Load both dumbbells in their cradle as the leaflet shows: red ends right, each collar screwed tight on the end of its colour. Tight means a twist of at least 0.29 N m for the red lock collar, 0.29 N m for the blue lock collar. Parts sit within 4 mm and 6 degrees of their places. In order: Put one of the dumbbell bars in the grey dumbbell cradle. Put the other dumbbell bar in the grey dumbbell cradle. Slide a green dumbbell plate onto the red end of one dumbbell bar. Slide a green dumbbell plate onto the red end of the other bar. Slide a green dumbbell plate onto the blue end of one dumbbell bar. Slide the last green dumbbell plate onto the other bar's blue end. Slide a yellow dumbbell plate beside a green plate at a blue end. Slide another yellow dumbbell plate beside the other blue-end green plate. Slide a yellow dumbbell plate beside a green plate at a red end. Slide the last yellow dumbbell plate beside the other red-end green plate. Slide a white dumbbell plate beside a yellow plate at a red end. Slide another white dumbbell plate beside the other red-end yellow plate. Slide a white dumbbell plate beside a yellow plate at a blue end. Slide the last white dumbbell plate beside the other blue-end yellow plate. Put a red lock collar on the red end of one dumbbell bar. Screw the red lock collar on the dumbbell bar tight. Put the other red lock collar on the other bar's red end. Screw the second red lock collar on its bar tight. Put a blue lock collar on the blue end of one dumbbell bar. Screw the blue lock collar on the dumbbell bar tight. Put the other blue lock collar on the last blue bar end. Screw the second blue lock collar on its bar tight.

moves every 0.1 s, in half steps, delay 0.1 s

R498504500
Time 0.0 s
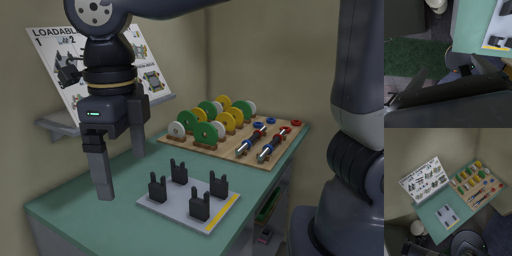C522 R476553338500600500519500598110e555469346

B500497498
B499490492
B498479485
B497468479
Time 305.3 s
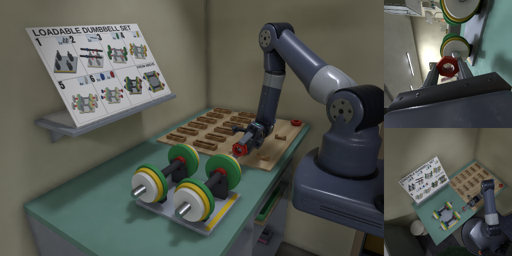C522 R538601450444502417473594520046e572517491

R487528482
R488524486500500500500
R490520488
R491514491
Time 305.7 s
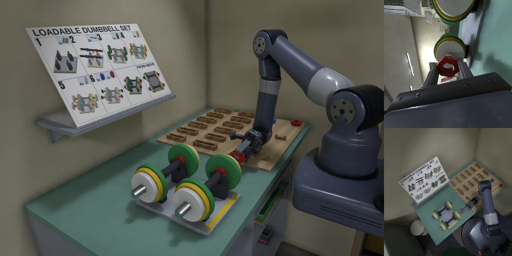C522 R535606446444501417473594520046e567522492

R493508493
R495506495
R494504497
hold
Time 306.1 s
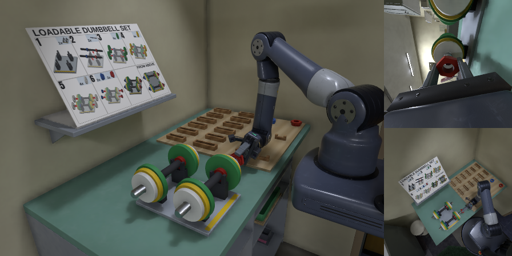C522 R534608444444501417473594520046e566524492

hold
hold
hold
hold
R498504500
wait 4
R496502497
R497502495
R495502493
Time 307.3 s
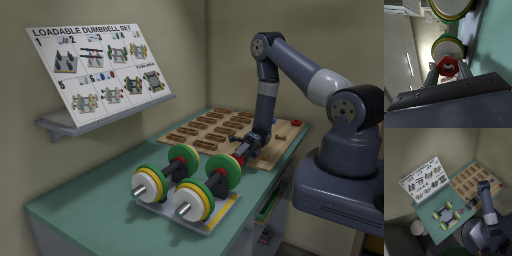C522 R534608444444501417473594520046e565524491

R493502493
R493502493
R493502493498500502500
R493502493
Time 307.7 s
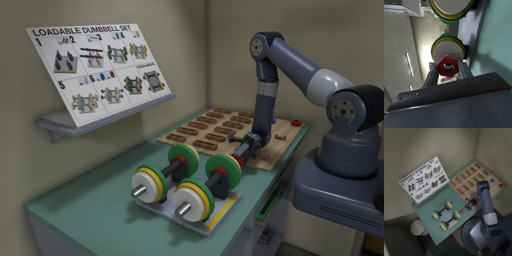C522 R534607442444501417473594520046e564524491

R493504493500500500500
R493502493
R496502499500500500500
R498502498
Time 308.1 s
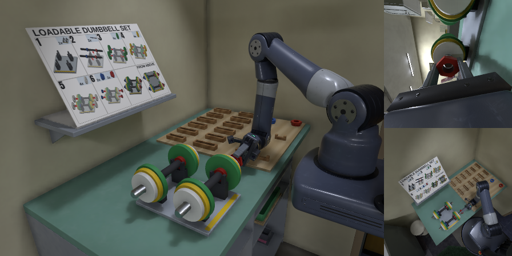C522 R533608442443501418472594520046e563524491

hold
hold
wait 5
R496502497490498484500
R497502495473498462500
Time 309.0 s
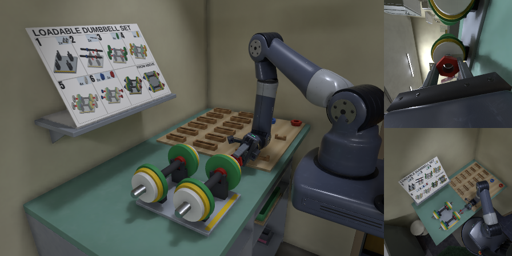C522 R533608442443500418472594520046e563524491

R497502495464500446500
R496502497460500441500
R496502497460500441500
R497502495460500443500
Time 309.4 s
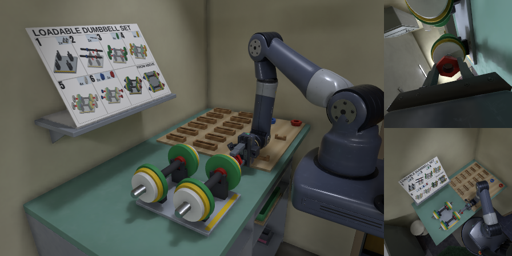C522 R532608442443501418507600497046e563524490

R496502497460500443500
R499502496460500443500
R497502495460500443500
R497500495460500441500
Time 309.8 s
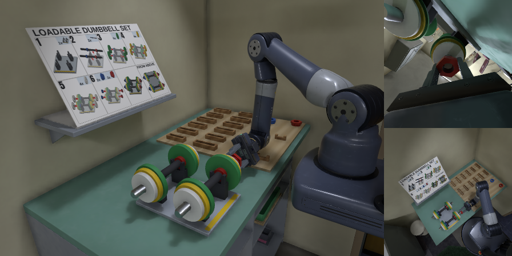C522 R532608441443501418547583469046e562524490

R496500497460500441500
R496500497460500443500
R496500497458500443500
R496500497460500443500
